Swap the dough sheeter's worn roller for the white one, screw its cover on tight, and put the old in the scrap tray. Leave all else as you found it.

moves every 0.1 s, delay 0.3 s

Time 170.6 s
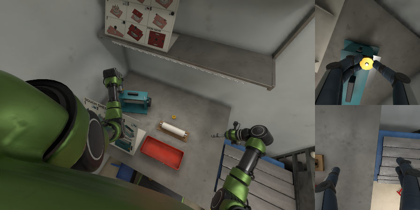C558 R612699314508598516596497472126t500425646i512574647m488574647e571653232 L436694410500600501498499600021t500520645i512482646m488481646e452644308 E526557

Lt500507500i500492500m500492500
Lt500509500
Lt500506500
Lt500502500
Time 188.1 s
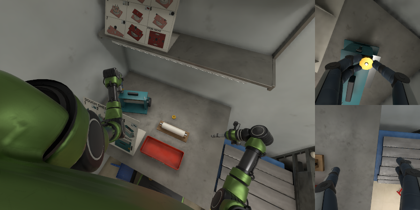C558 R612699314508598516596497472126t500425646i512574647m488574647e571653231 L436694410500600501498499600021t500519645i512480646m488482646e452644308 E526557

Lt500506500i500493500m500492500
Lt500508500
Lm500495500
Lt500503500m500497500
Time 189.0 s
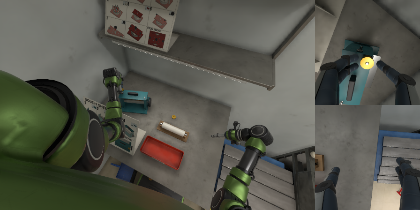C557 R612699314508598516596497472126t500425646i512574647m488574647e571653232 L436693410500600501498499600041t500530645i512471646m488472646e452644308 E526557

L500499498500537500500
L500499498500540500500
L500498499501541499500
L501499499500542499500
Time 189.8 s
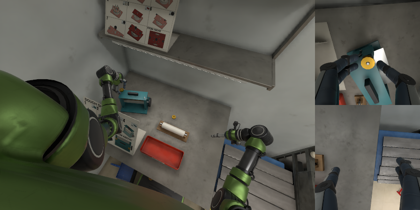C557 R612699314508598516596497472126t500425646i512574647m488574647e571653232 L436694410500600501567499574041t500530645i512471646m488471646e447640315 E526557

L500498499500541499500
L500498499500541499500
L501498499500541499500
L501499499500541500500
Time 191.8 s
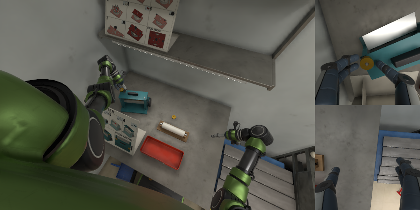C558 R612699314508598516596497472126t500425646i512574647m488574647e571653232 L435694411501600500581499441037t500527645i512473646m488473646e442617339 E526557

Lt500496500i500504500m500504500
Lt500501500i500504500m500504500
Lt500501500i500504500
Li500499500m500501500
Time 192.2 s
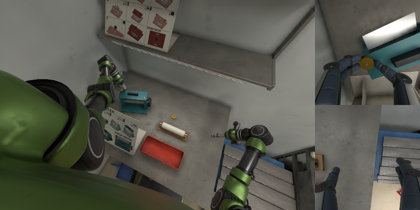C558 R612699314508598516596497472126t500425646i512574647m488574647e571653232 L435694411501600500581499441027t500523645i512478646m488478646e442617339 E526557

Lt500486495i500509497m500509497
Lt500472487i500520492m500519492
Lt500464480i500528487m500527488
L501498498500496500500t500471486i500524490m500522491
L501497499500491500500t500477490i500520492m500518493
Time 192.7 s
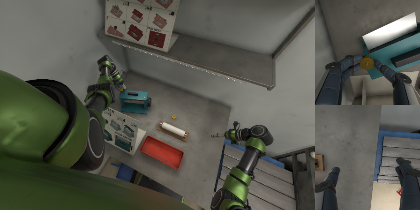C558 R612699314508598516596497472126t500425646i512574647m488574647e571653232 L436694411501600500581499441023t500521645i512481646m488481646e442617339 E526557

L501497499500484500500t500474488i500523491m500520492
L501497499500480500500t500477490i500520492m500517493
L501497499500477500500
L500497499500477500500t500476489i500521492m500519493
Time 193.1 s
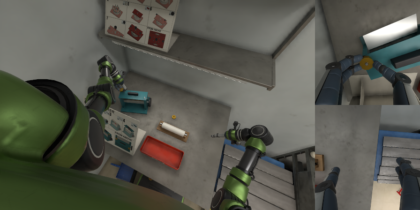C558 R612699314508598516596497472126t500425646i512574647m488574647e571653232 L436694411501600500584499446021t500519644i512481646m488482645e442618338 E526557

L500497499500477500500t500477490i500520492m500518493
L500497499500477500500t500476489i500521492m500519493
L501497499501477500500
L501497499501477500500t500477490i500520492m500517493
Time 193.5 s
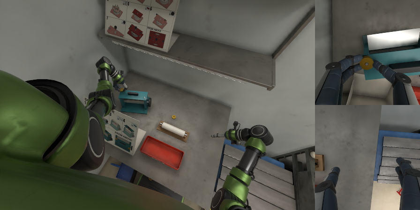C558 R612699314508598516596497472126t500425646i512574647m488574647e571653232 L436694410501600500596499473021t500520644i512481646m488482646e442624333 E526557

L500497499501477500500m500518493
L500497499500477499500
L500497499500477499500
L500497499500476500500
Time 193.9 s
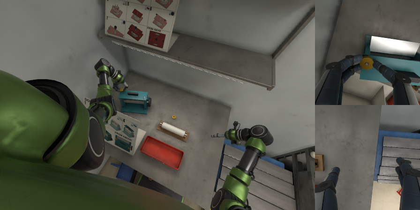C558 R612699314508598516596497472126t500425646i512574647m488574647e571653232 L436694410501600500600499499021t500520644i512481646m488482646e443629328 E526557

L500497499501476500500t500475489i500521491m500519492
L500497498501477500500t500477490i500520492m500518493
L500497499501477500500
L500497499500477500500
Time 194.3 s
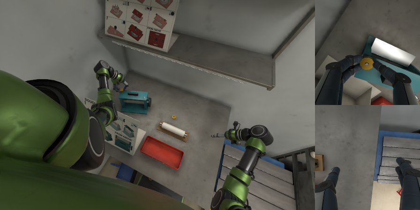C558 R612699314508598516596497472126t500425646i512574647m488574647e571653232 L436694410501600500596499527021t500520644i512481646m488482646e444634323 E526557

L500497499500477500500t500475489i500521491m500519492
L500497498501477500500t500472487i500524490m500522491
L500497498501477500500t500477490i500520492m500518493
L500498498501477500500t500474488i500523490m500520491
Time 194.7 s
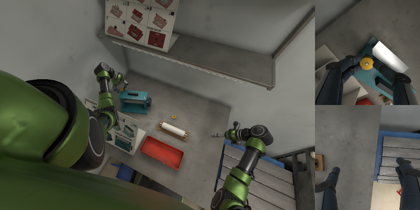C558 R612699314508598516596497472126t500425646i512574647m488574647e571653232 L436694410501600500585499552021t500520644i512481646m488482646e445637318 E526557

L500499499500477500500t500478490i500520492m500517493
L500499499500477500500
L500499499500477500500
L500499499500477500500
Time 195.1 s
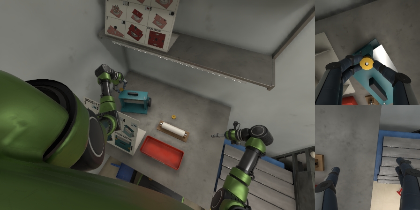C557 R612699314508598516596497472126t500425646i512574647m488574647e571653232 L436693410501600501568499573021t500519644i512481646m488482646e447640314 E526557

L500499498500477500500
L500498499500477501500
L500498499500477501500
L500498499500477501500
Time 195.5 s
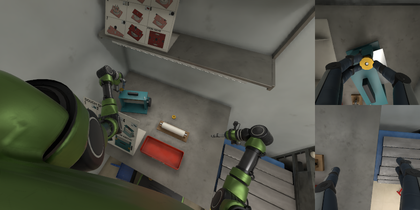C557 R612699314508598516596497472126t500425646i512574647m488574647e571653232 L436693410501600501546499589021t500519644i512481646m488482646e449642312 E526557

L500499498501477500500
L500499498501478500500
L500499498500480500500
L500499498500484500500
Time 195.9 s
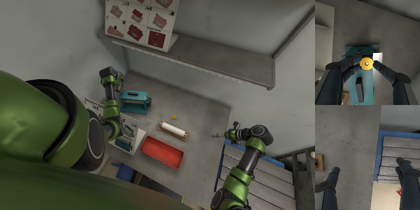C557 R612699314508598516596497472126t500425646i512574647m488574647e571653232 L436693410500600501520499598021t500519644i512481646m488482646e451644309 E526557

L500499498500490500500
hold
Lt500476490i500522491m500519492
Lt500478491i500520492m500518493
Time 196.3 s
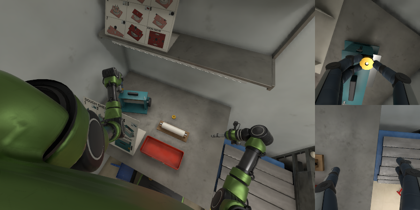C557 R612699314508598516596497472126t500425646i512574647m488574647e571653232 L436693410500600501500499600021t500520644i512481646m488482646e452644308 E526557

Lt500474488i500523490m500520491
Lt500471486i500526489m500523490
L500498498t500468483i500528487m500525488
L500497498
L500496498
L500495498
L500493498
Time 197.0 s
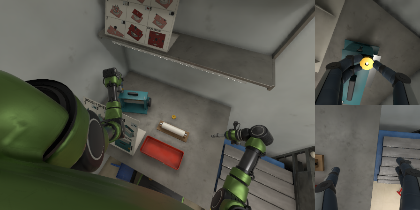C558 R612699314508598516596497472126t500425646i512574647m488574647e571653232 L436693410500600501499499600020t500519644i512481646m488483645e452644308 E526557

L500493498
L500492498
L500492498
L500491498
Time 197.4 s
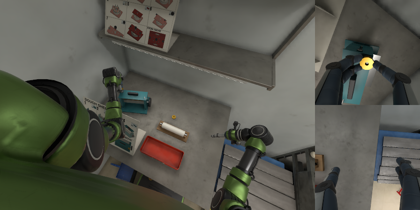C558 R612699314508598516596497472126t500425646i512574647m488574647e571653232 L436692410500600501499499600020t500519644i512481646m488483645e452644308 E526557

L500490498
L500489498
L500489499t500474487i500524489m500521490
L500492500t500479491i500520492m500517493
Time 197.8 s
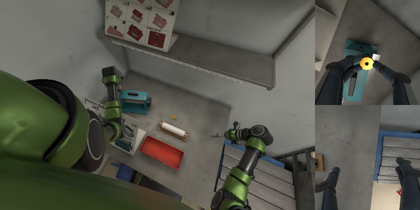C558 R612699314508598516596497472126t500425646i512574647m488574647e571653232 L436690410500600501499499600020t500519644i512481646m488483645e452644308 E526557

L500495500t500475489i500523490m500520491
L500497499t500472486i500526488m500523489
Lt500469484i500528487m500525488
hold
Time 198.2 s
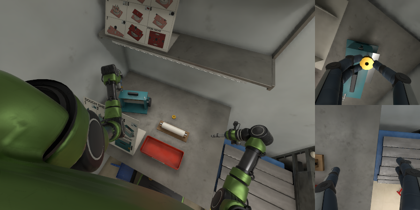C557 R612699314508598516596497472126t500425646i512574647m488574647e571653232 L436687410500600501499499600020t500519644i512481646m488483645e452644309 E526557

hold
L509497496500503500500
L518495494500506500500
L533492490500510500500
L543491487500513500500
L550491485500515500500
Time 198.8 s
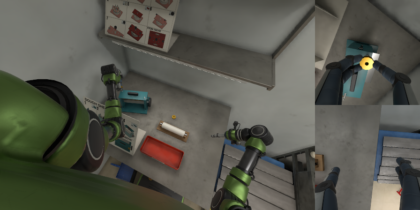C557 R612699314508598516596497472126t500425646i512574647m488574647e571653232 L436686410500600501499499600020t500519644i512481646m488483645e452644309 E526557

L553494483500515500500
L553496483500514500500
L553498483500514500500
L553499484500513500500
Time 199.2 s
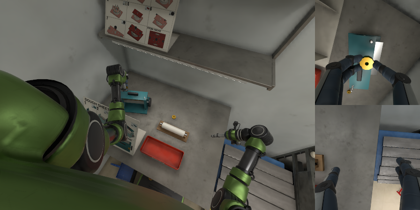C557 R612699314508598516596497472126t500425646i512574647m488574647e571653232 L451684406500600501515499599020t500519644i512481646m488483645e457647304 E526557

L553501484500513500500
L554501484500513499500
L554501484500513499500
L554501483499513499500
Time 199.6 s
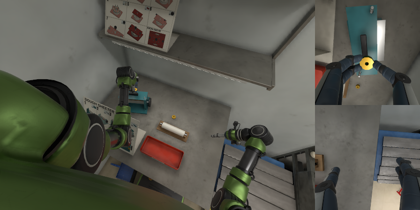C557 R612699314508598516596497472126t500425646i512574647m488574647e571653232 L467683401500600501529499596020t500519644i512481646m488483645e461648301 E526557

L554500483500513500500
L554500483500513500500
L554500483500512500500
L554500484500512499500
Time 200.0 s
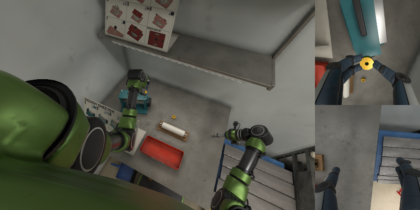C557 R612699314508598516596497472126t500425646i512574647m488574647e571653232 L487684395500600501545499589020t500519644i512481646m488483645e466649297 E526557

L553501484500513499500t500471486i500527487m500523489
L552502485500513499500t500477490i500523490m500519492
L551505486500513500500
L549511489500512500500t500479491i500521491m500517492
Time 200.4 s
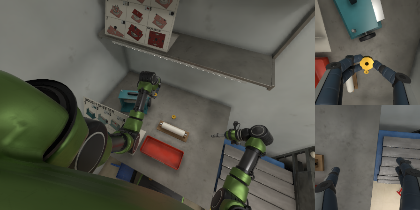C557 R612699314508598516596497472126t500425646i512574647m488574647e571653232 L506685390500600501558499582020t500519644i512481646m488483645e470649296 E526557

L545518491500511499500
L541526495500511499500t500477490i500522490m500519492
L537533497500511499500t500473488i500525489m500521491
L533540500500510499500t500470485i500527487m500524489
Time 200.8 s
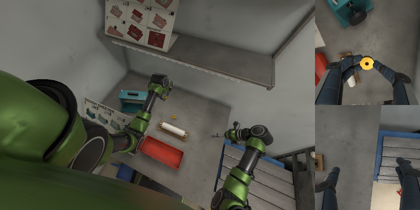C557 R612699314508598516596497472126t500425646i512574647m488574647e571653232 L523687386500600501569500572020t500520644i512481646m488483645e475648297 E526557

L530544501500510499500t500469484i500529486m500525488
L527546502500509499500
L523547501500508500500
L517549501501506500500
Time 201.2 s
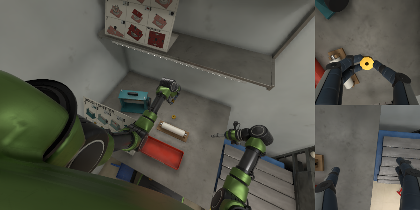C557 R612699314508598516596497472126t500425646i512574647m488574647e571653232 L534697385500600500577500564020t500519644i512481646m488483645e479647299 E526557

L512550500501504499500
L506544500501502499500
L502535499
L500522499
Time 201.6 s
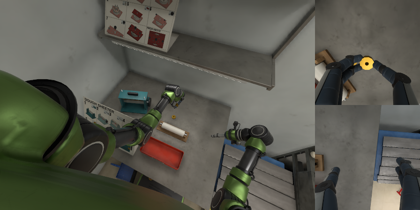C557 R612699314508598516596497472126t500425646i512574647m488574647e571653232 L543716386500600500583500555020t500519644i512481646m488483645e485642306 E526557

L499515499
L499508499
L499506499t500474488i500525488m500521490
Lt500479492i500521491m500517493
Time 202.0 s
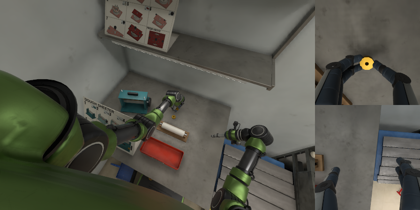C557 R612699314507598516596497472126t500425646i512574647m488574647e571653232 L545728386501600500584499554020t500519644i512481646m488483645e487640309 E526557

L499502500
hold
hold
hold
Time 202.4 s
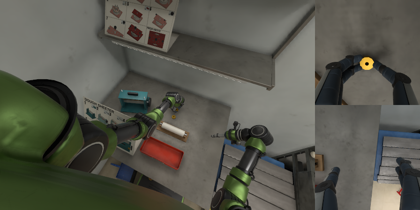C557 R612699314507598516596497472126t500425646i512574647m488574647e571653232 L545730386501600501584499554020t500520644i512481646m488483645e488639310 E526557

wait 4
L498498499
hold
hold
L499499499
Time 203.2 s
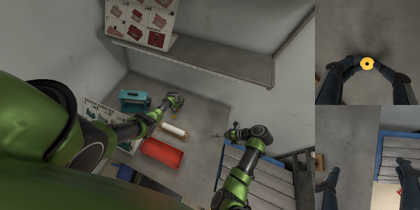C557 R612699314507598516596497472126t500425646i512574647m488574647e571653232 L545730386501600501584499554021t500520644i512481646m488483645e488639310 E526557

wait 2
Lt500488496i500511496m500509497
Lt500499500i500501500m500501500
Lt500501500i500499500m500499500
Lt500502500i500497500m500497500
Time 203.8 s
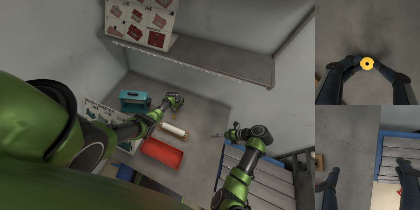C557 R612699314507598516596497472126t500425646i512574647m488574647e571653232 L544730386501600501584499554021t500520644i512481646m488483645e488639310 E526557

Lt500503500i500497500m500497500
Lt500508500i500492500m500491500
Lt500508500m500491500
Lt500505500i500494500m500493501
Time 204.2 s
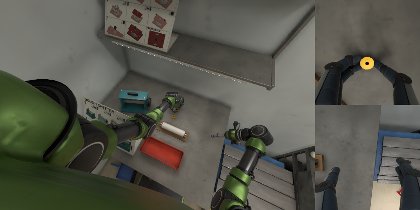C557 R612699314507598516596497472126t500425646i512574647m488574647e571653232 L544730386501600501584499554027t500523645i512478646m488480645e488639310 E526557

Lt500502500m500496501
hold
hold
Lm500499500
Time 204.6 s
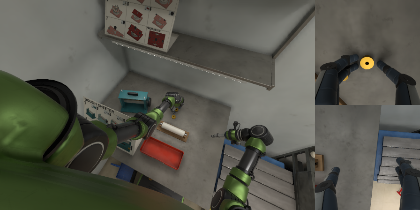C557 R612699314507598516596497472126t500425646i512574647m488574647e571653232 L544730386501600501584499554043t500531645i512471646m488471647e488639310 E526557

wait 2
L499490499
L498479499
L495464499500499500500
L491453498500498500500
L486447497500496500500
L481447496500494500500
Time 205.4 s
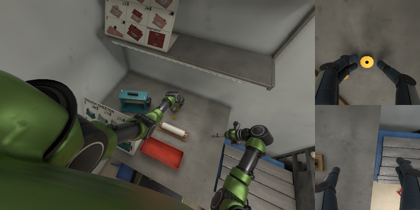C557 R612699314507598516596497472126t500425646i512574647m488574647e571653232 L544726386501600501584499554043t500531645i512470646m488470647e486641307 E526557

L475449496500492500500
L471450496499491500500
L467453497499490501500
L464456498499489501500
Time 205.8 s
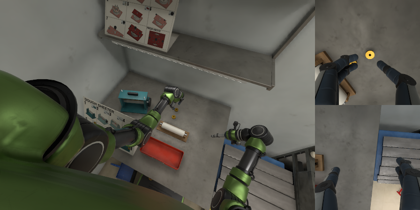C557 R612699314507598516596497472126t500425646i512574647m488574647e571653232 L541711386501600501582498558043t500531645i512470646m488470647e482645302 E526557

L460463500500489501500
L457469502500488500500
L453477505500487500500
L449484507499486500500
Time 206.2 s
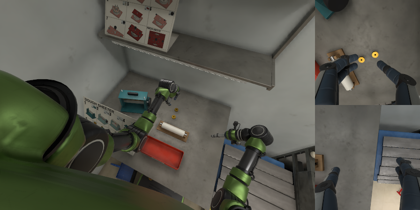C557 R612699314507598516596497472126t500425646i512574647m488574647e571653232 L529693385501600501574499568043t500531645i512470646m488470647e476648297 E526557

L446490510499486501500
L444493511500486501500
L443494512500485501500
L443496512500485500500
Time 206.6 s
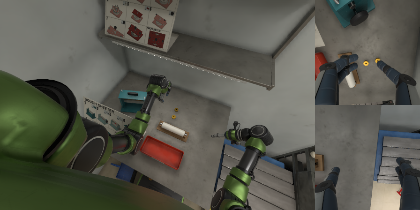C557 R612699314507598516596497472126t500425646i512574647m488574647e571653233 L513686387501600501562498578043t500531645i512470646m488470647e471650295 E526557

L443496512500485500500
L443498512500485500500m500501500
L443498512500485501500
L443500513500484501500
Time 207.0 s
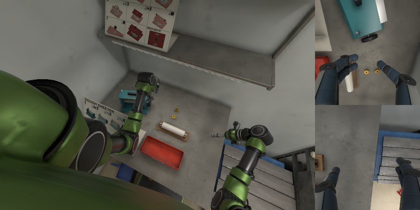C557 R612699314507598516596497472126t500425646i512574647m488574647e571653232 L496684391501600501550499587043t500531645i512470646m488470647e467650295 E526557

L443501514500483501500t500496500i500503500m500503500
L445502514500483501500t500499500i500502500m500501500
L453502513500486500500t500496499i500503499m500504499
L464502510500489501500t500501500i500500501m500499500
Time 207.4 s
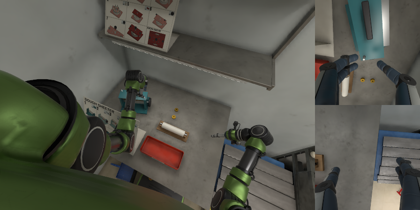C557 R612699314507598516596497472126t500425646i512574647m488574647e571653232 L477684395501600501533499594043t500531645i512470646m488471647e463650296 E526557

L479501505m500499500
L491500501501497501500i500499501
hold
hold
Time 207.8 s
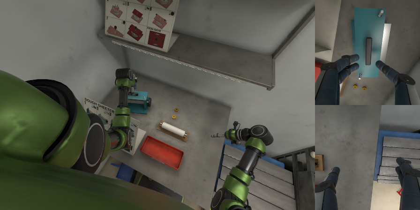C557 R612699314508598516596497472126t500425646i512574647m488574647e571653232 L460685401500600500515500599038t500528645i512472646m488473646e459648300 E526557

L500499499500500500500
hold
hold
L499502499t500499500i500502499m500501500
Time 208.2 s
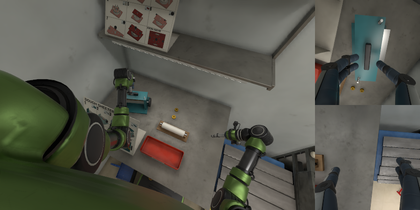C557 R612699314508598516596497472126t500425646i512574647m488574647e571653232 L459685401500600501514499599040t500529645i512472647m488472646e459649300 E526557

L500504499t500495499i500505498m500504499
L500508498t500498500i500503500m500502500
L500510498500499500500t500493498i500506499m500506499
L500512498t500499500i500500501m500501500
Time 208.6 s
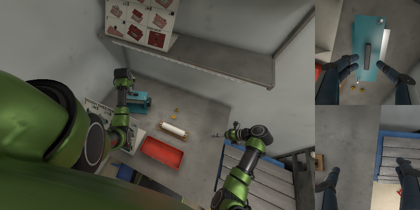C557 R612699314508598516596497472126t500425646i512574647m488574647e571653232 L458686401500600501514499599039t500529645i512473646m488472646e459649300 E526557

L500513499t500494499i500504499m500505499
L500513499t500501501i500500501m500500501
L500513499t500497500i500503499m500503500
L500511498t500503502i500498501m500498501
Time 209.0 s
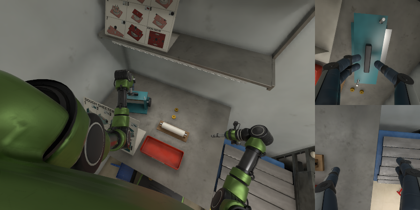C557 R612699314508598516596497472126t500425646i512574647m488574647e571653232 L458689401500600501513499599030t500524644i512477646m488476646e459649299 E526557

L500508498t500502501
hold
hold
hold
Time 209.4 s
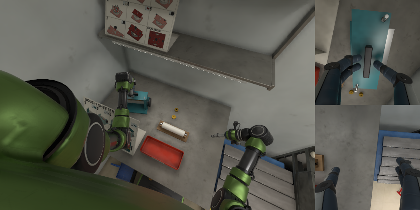C557 R612699314508598516596497472126t500425646i512574647m488574647e571653232 L459693401500600501513499599027t500523645i512478646m488478646e459649299 E526557

Lt500496500i500505500m500504500
Lt500495500m500505500
Lt500495500i500505500
Lt500495500i500505500m500505500
Lt500495500i500505500m500505500
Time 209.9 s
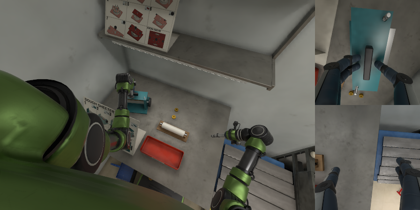C557 R612699314508598516596497472126t500425646i512574647m488574647e571653232 L459694401500600501513499599028t500523645i512478647m488478646e459649298 E526557

Lt500495500i500505500m500505500
Lt500495500i500506500m500505500
Lt500501500i500506500m500505500
Lt500499499i500502499m500501500
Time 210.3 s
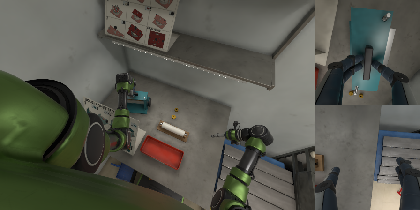C557 R612699314508598516596497472126t500425646i512574647m488574647e571653232 L459694401500600501513499599017t500517645i512483647m488483647e459649298 E526557

Lt500489495i500508496m500507497
Lt500478490i500514493m500513494
Lt500473486i500520491m500518491
L500499499i500520491
hold
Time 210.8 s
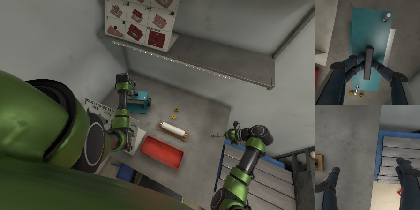C557 R612699314508598516596497472126t500425646i512574647m488574647e571653232 L459694401500600501513499599011t500515645i512487647m488487646e459649298 E526557

Lm500518492
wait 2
L500498499
L500496499
L500495499
L500494499
